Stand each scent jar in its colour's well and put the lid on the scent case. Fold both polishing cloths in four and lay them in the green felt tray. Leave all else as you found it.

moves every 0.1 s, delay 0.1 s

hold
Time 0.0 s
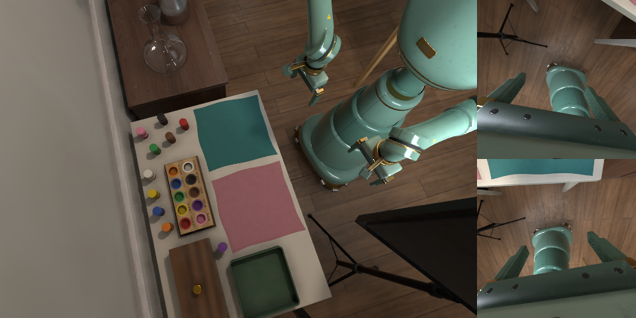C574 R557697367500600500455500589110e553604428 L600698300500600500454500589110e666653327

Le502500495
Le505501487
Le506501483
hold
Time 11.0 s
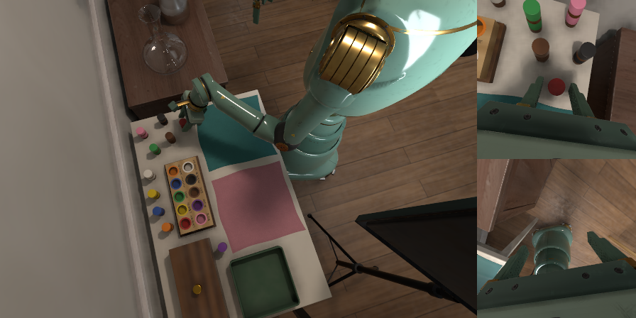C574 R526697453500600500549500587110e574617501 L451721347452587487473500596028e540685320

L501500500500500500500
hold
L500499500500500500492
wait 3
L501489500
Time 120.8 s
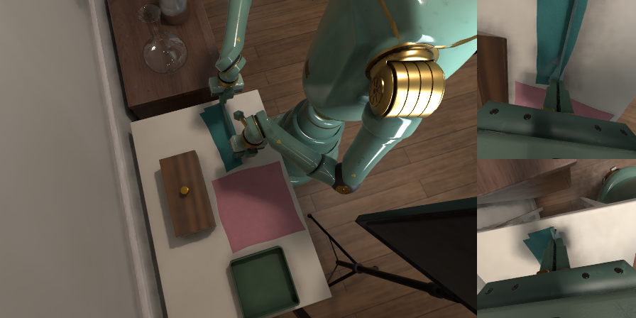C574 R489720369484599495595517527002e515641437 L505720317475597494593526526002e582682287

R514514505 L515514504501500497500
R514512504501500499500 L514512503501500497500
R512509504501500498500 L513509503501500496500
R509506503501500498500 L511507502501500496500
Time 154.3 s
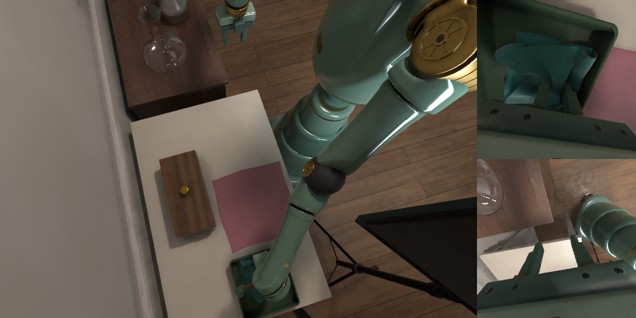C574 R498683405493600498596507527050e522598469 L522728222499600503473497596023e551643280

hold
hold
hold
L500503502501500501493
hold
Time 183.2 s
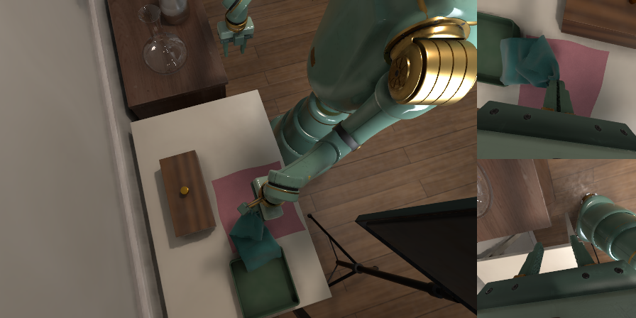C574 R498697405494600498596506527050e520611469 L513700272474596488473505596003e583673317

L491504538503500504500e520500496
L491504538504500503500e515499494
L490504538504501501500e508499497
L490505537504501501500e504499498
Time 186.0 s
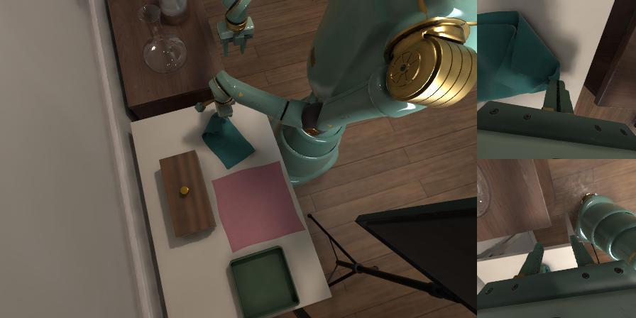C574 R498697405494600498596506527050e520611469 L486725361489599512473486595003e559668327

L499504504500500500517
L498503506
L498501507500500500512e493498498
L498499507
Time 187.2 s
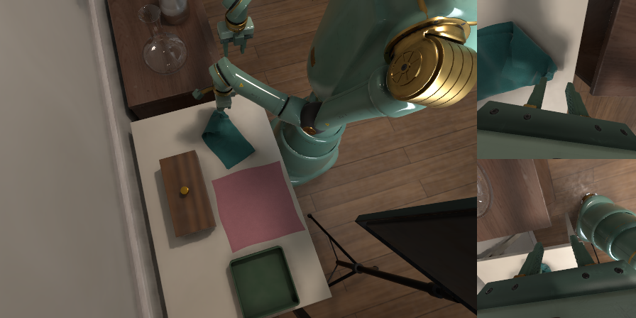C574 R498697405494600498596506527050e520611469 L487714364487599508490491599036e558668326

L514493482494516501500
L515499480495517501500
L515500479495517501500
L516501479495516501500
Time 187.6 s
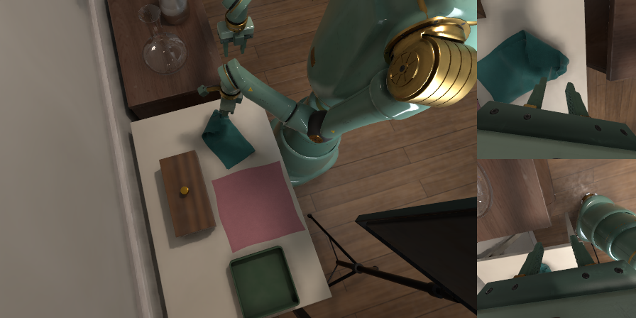C574 R498697405494600498596506527050e521611469 L493712355486599504515499599036e563670319

L516501479495516501500
L516501479496516501500
L515501479496516501500e511501471
L515501479495517501500
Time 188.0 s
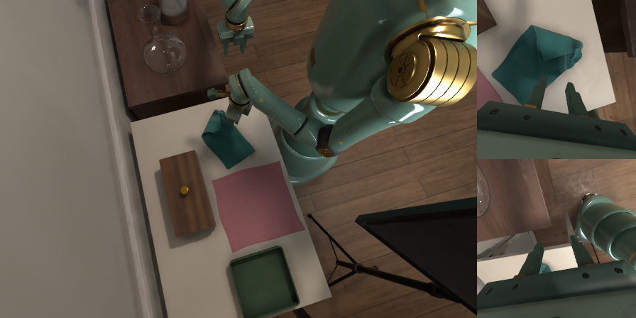C574 R498697405494600498596506527050e521611469 L500712346484599501538506592036e569672308

L515501479495517501500
L515504479496516500500
L514505479497516498500
L514507479498516495500
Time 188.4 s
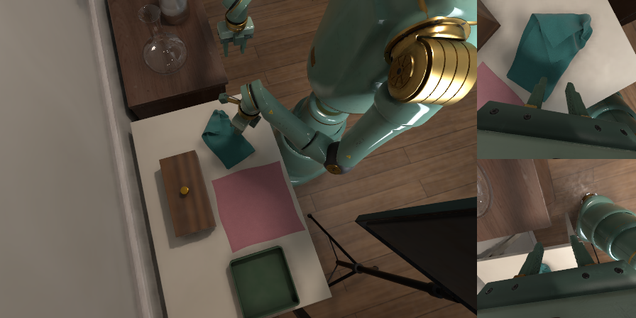C574 R498697405494600498596506527050e521611469 L506714337484599499561511579036e573670296

L513508479498515495500
L512508480498514495500
L511507483498512495500
L508505487498510496500
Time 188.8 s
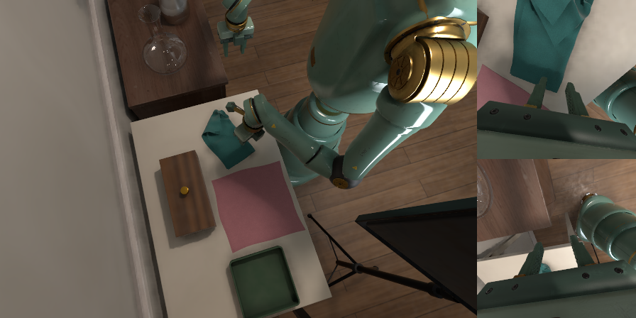C574 R498697405494600498596506527050e521611469 L511717328491600499577508564036e575668286

L505503491499507498500
L503501495500504499500
hold
L500500500
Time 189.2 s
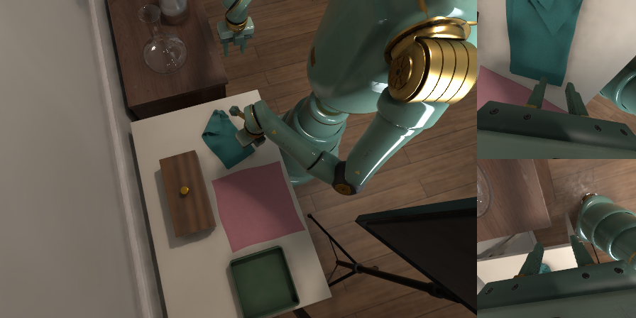C574 R498697405494600498596506527050e521611469 L513718326493600499581507558036e575667284

hold
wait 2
Le503503506
Le510508517
Le514510525
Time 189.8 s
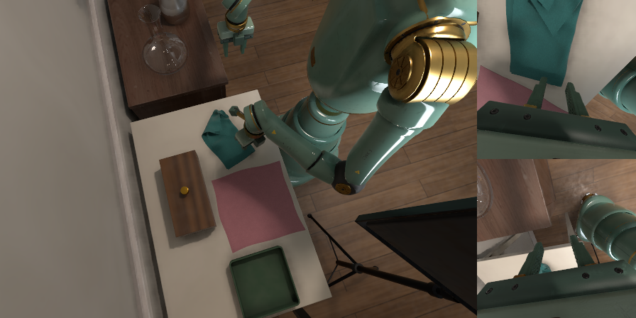C574 R498697405494600498596506527050e520611469 L513718326493600499581507558036e577668287

Le515510529
L501500500499500500500e512507524
Le506503512
hold
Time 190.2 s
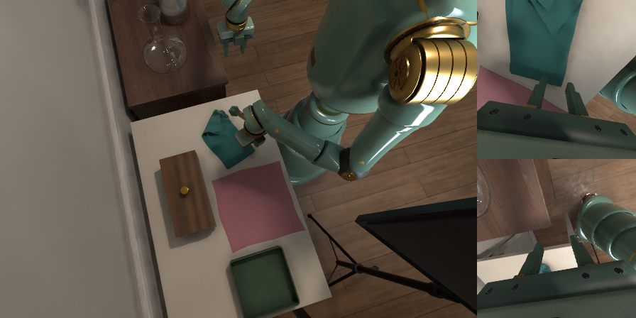C574 R498697405494600498596506527050e521611469 L513718326493600498581507558036e582671296

hold
L502509499501498498500
L504518498501497496500
L503520498501497496500
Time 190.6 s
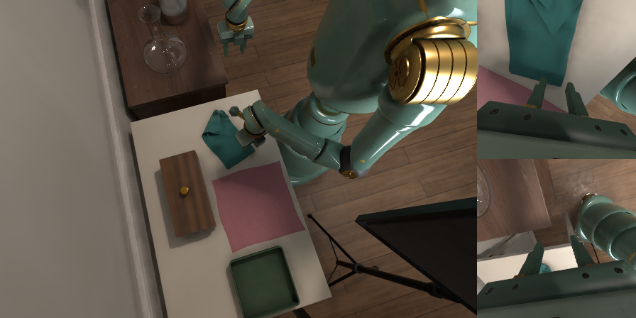C574 R498697405494600498596506527050e520611469 L513721325495600499580505560036e581671296

L502518499501498496500
L501514500
L501510500
L501506500
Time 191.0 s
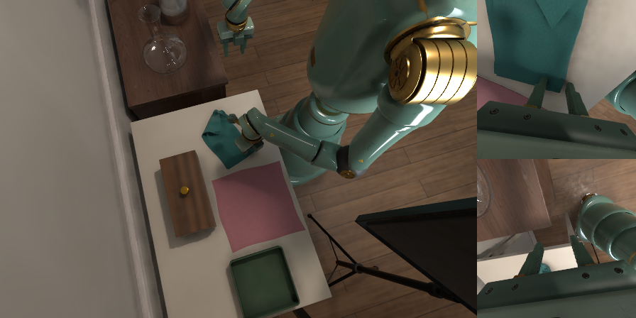C574 R498697405494600498596506527050e520611469 L514728325500600500579500562036e580671296

L501504500501500500500
L500502500
hold
L500502500500500500494
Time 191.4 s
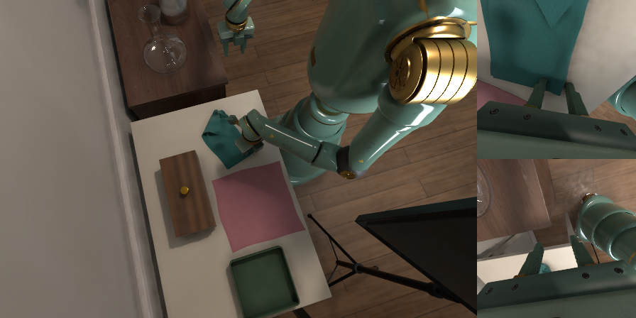C574 R498697405494600498596507527050e520611469 L514729325500600500579500561035e580671296

hold
hold
hold
L501502500501500499493
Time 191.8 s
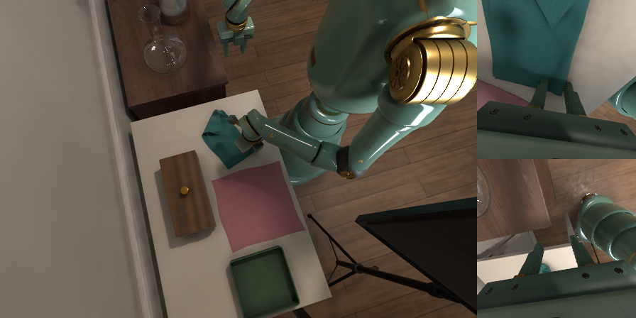C574 R498697405494600498596506527050e520611469 L514729325499600499579501561030e580671296

hold
hold
L501502500500500500492
hold
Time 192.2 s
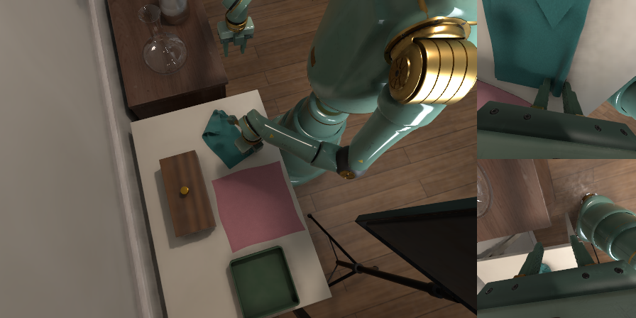C574 R498697405494600498596506527050e520611469 L514729325500600500579500561016e580671296

hold
L501502500500500499493
hold
hold
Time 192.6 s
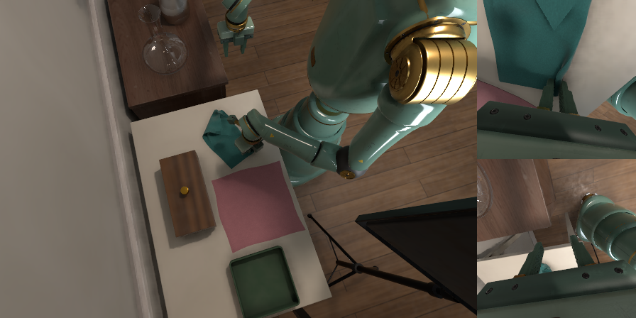C574 R498697405494600498596507527050e520611469 L514729325500600499579500561011e580671296

hold
L501502500501500500494
hold
L501502499500500500495
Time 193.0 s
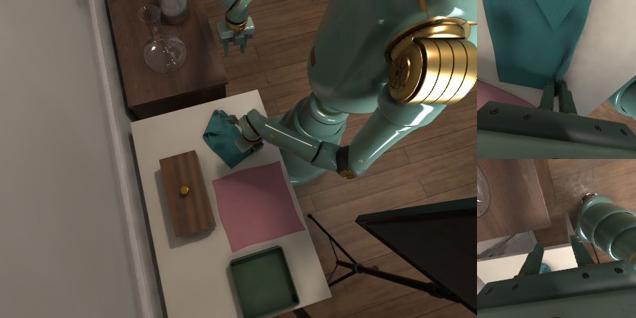C574 R498697405494600498596507527050e520611469 L514729325500600500579500561010e580671296

L501502499500500500495
L500502499500500500495
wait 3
L501500500
L501497500
L500493500
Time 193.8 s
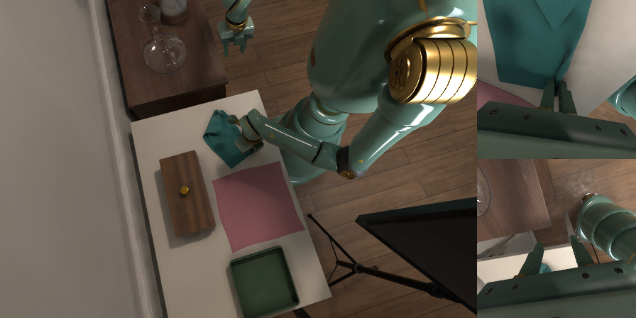C574 R498697405494600498596506527050e520611469 L514729325499600500579501561009e580671296

L500490501
L500492501
hold
L500500500
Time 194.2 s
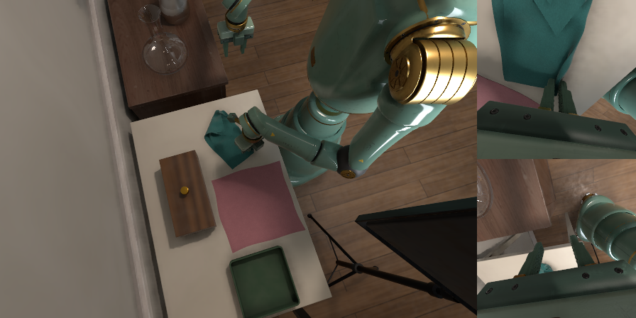C574 R498697405494600498596506527050e520611469 L514726325500600500579500561009e580671296

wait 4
L501500501
hold
hold
hold
R500497500 L500497500
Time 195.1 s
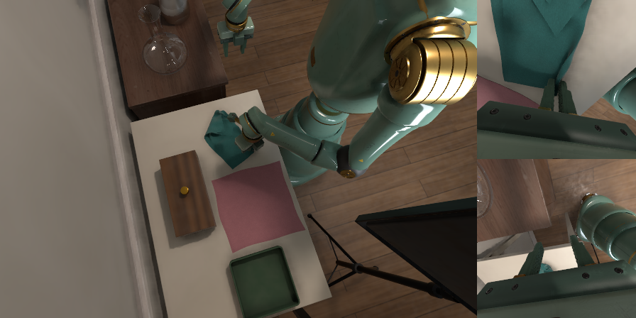C574 R498697405494600498596506527050e520611469 L514726326500600500579500561009e580671296

R500491500500500501500e501491500 L500491500e498491498
R500483500e502482500 L500483500e497481496
R500476500e502476499 L500476500e497476496
R501473500e502475500 L500473499e498477496
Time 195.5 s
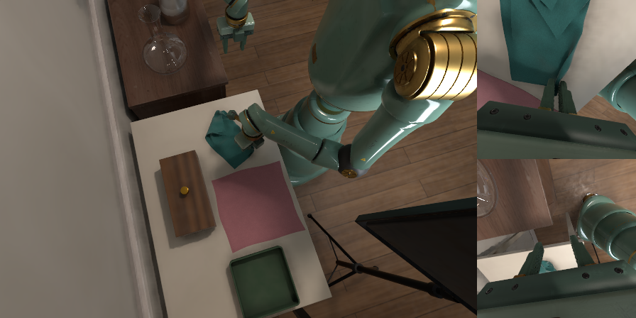C574 R498690405493600498596507527050e521604469 L514719326500600500579500561009e580665295

R501475500e502476500 L500474500e498478495
R500479500e502479499 L500479501e497478495
R500481500e501480499 L500482500e497478495
R500485500e501482498 L501485499e497478494
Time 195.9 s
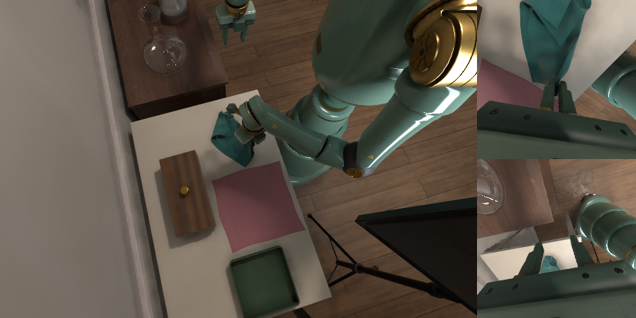C574 R498680405493600498596507527050e522594469 L514709326500600500579501561009e579655293

R501492500e501489498 L501492500e497483493
Le497493495
hold
hold
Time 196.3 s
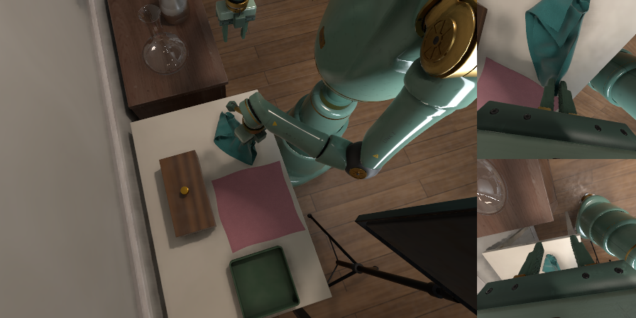C574 R498678405493600498596507527050e522592468 L514708326500600500579500561009e578651291

hold
hold
hold
R500500500 L498493503501500502500
L495487506501500504500
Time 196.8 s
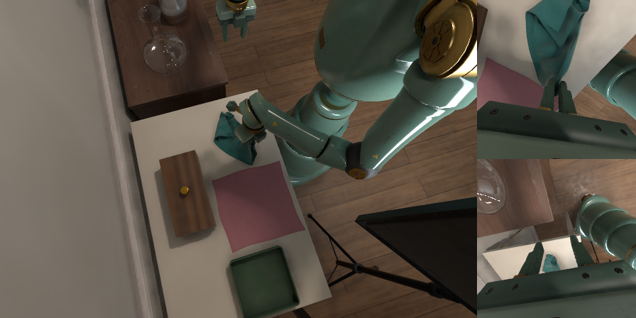C574 R498678405493600498596507527050e522592469 L514706326498600500579501561009e578651291

L493481509501501506500
L491476512501501508500
L491475513502501509500
L491475514502501509500
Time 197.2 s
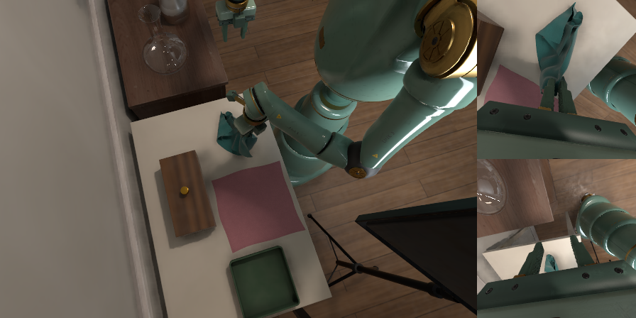C574 R498678405493600498596507527050e522592468 L510697331487599502579509560009e578651292

L490475514501501508500
L490475513501501509500
L490475514501501509500
L491476515500501509500
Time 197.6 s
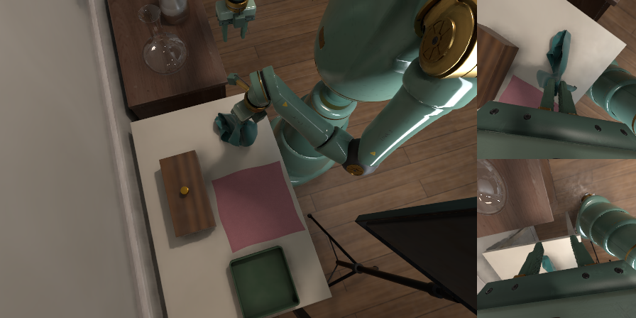C574 R498678405493600498596507527050e522592468 L505686337474597504578518560009e577652294

L491476515500501509500
L490476515500501509500
L490476515500501509500
L490476515500501509500
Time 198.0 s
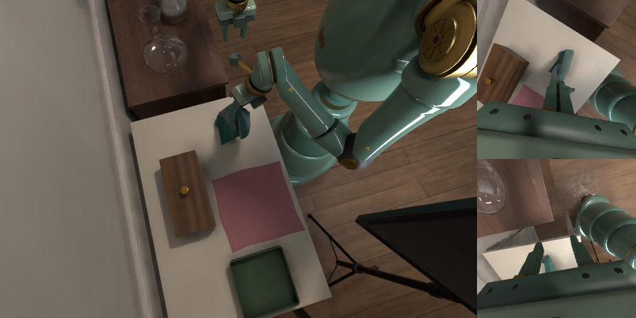C574 R498678405493600498596507527050e522592468 L501676343461592505576529558003e574652298

L492478514500501508500
L493481511500501507500
L494485509500501506500
L496489507500500504500
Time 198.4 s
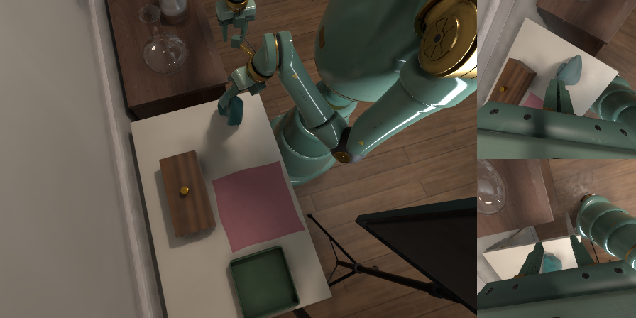C574 R498678405493600498596507527050e522592468 L498667349452588505573537557003e571652302

L498494503500500503500
hold
hold
hold
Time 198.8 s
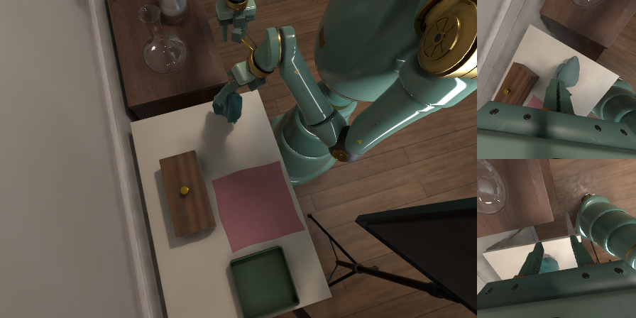C574 R498678405493600498596507527050e522592468 L497666350450586505572539557003e571652302

hold
hold
hold
hold
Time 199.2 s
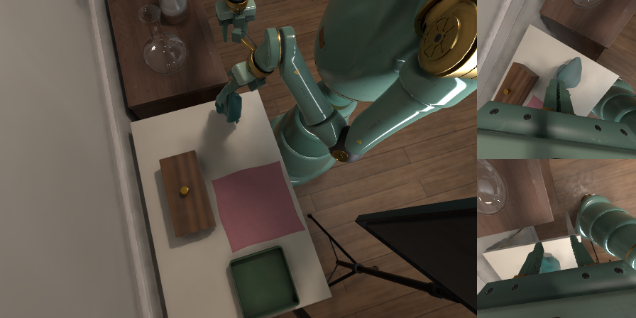C574 R498678405493600498596507527050e522592468 L497666350450586505572539557003e571652302

hold
hold
hold
hold
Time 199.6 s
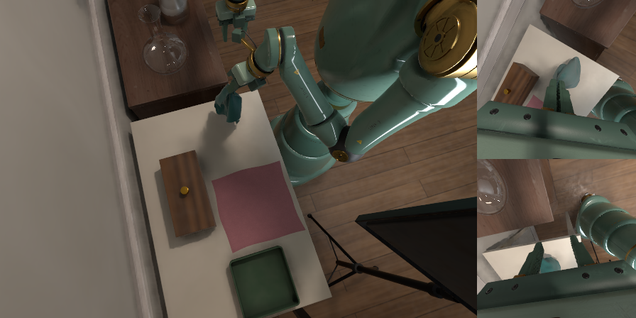C574 R498678405493600498596507527050e522592468 L497666350450586505572539557003e571652302

hold
hold
hold
hold
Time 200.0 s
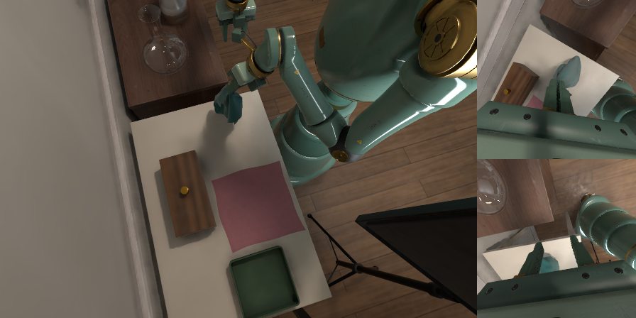C574 R498678405493600498596507527050e522592468 L497666349450586505572539557003e571652302

hold
hold
hold
hold
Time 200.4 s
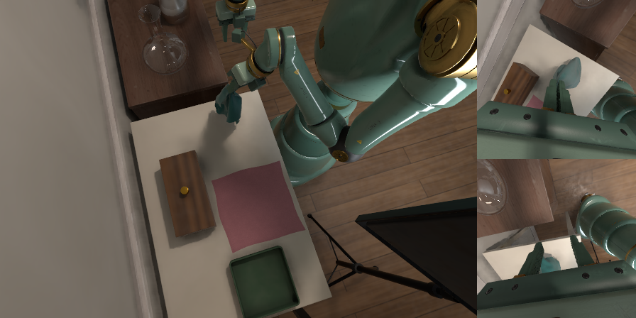C574 R498678405493600498596507527050e522592468 L497666349450586505572539557003e571652302

hold
hold
hold
hold
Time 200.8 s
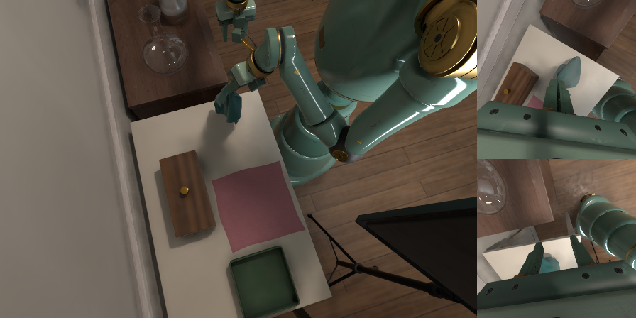C574 R498678405493600498596507527050e522592468 L497666350450586505572539557003e571652302

hold
hold
hold
L501499506499501500500
L503498512498501501500
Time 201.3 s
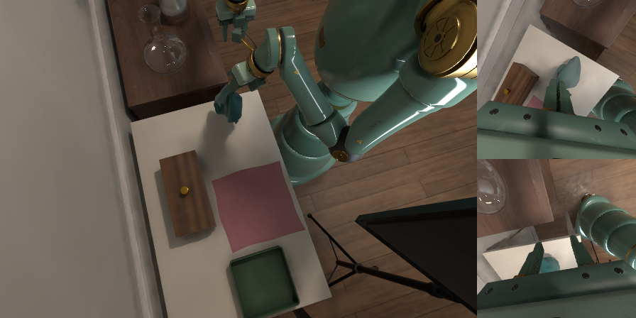C574 R498678405493600498596507527050e522592468 L497666350450586505573539557003e571652303

L504496518498501502500
L505497521498502502500
L505501517497503501500
L505506509497503500500
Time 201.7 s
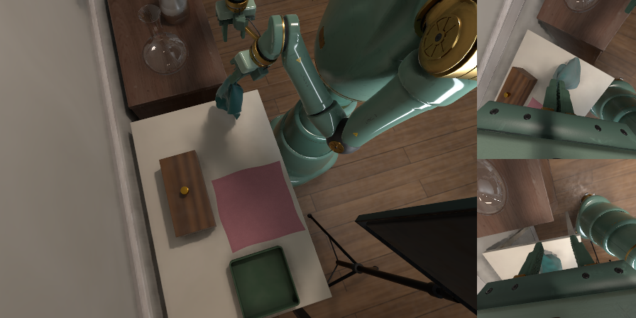C574 R498678406493600498596507527050e522592468 L499665358448585503573543553003e570653309

L506509497497503498500
L506510487496503496500
L506509481495503496500
L507508479495503496500
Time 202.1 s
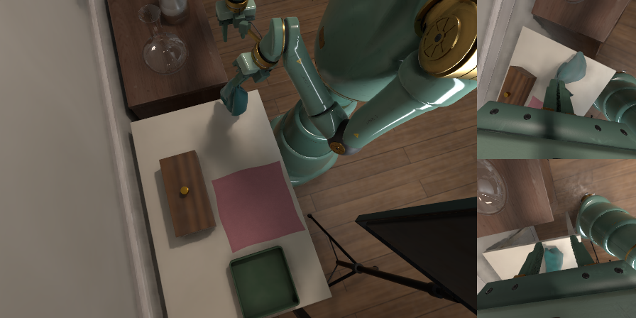C574 R498678405493600498596507527050e522592468 L502670354452588500577542547003e572653305

L507509479495503496500
L506511481495503495500
L505514484496503494500e500497487
L504517486496503494500
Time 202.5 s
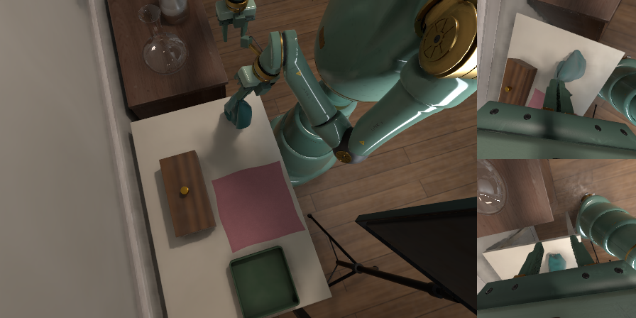C574 R498678405493600498596507527050e522592468 L504675346458591496583539540003e573652300

L503519487496503494500
L504519488497503493500
L504519488497503493500
L504519488498503494500
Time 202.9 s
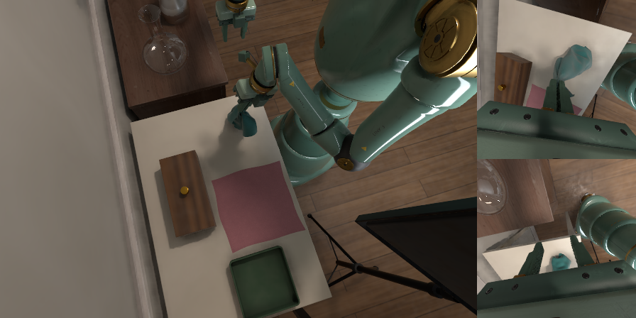C574 R498678405493600498596507527050e522592468 L506683341467594493588533534003e573651295

L503517489499503495500
L503515491500502495500
L502511492500502496500
L502508494499502497500
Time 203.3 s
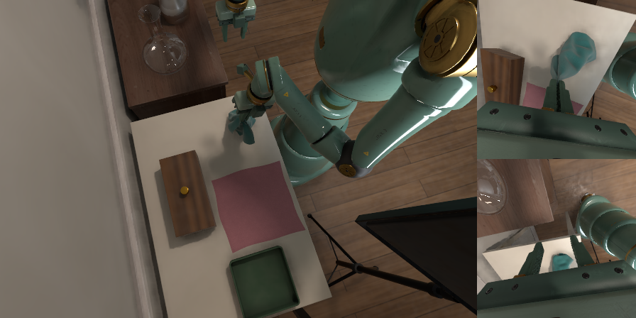C574 R498678405493600498596507527050e522592468 L507690336474596493591527531003e573650291

hold
L501501500
hold
hold
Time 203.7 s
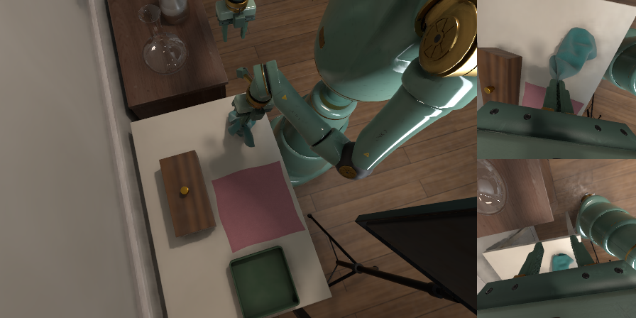C574 R498678405493600498596507527050e522592468 L507691336475597493592526530003e573650291

hold
hold
hold
hold
